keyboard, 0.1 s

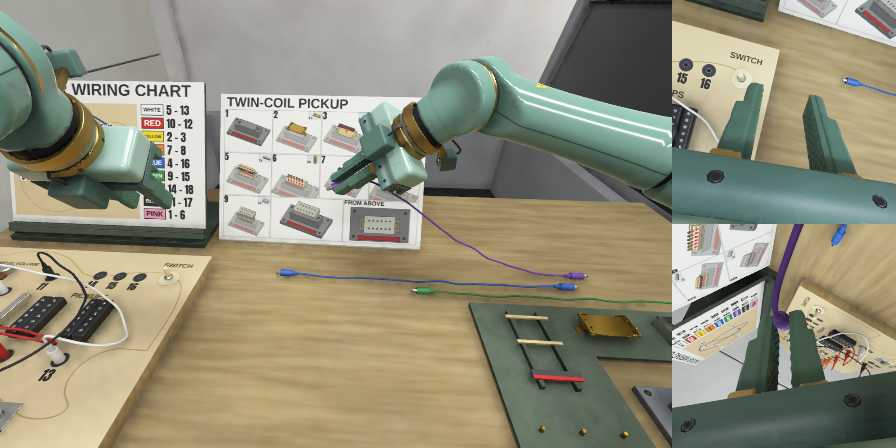R 9 226 449, -70 66 28, 25 59 -77, 10. L -236 202 356, 2 79 61, 100 0 -3, 32. Base. Head -14 34. Camera 418, 0 56 83, 100 0 0

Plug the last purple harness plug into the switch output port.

R> a1 r12 s3 i3 q2 l2 x10
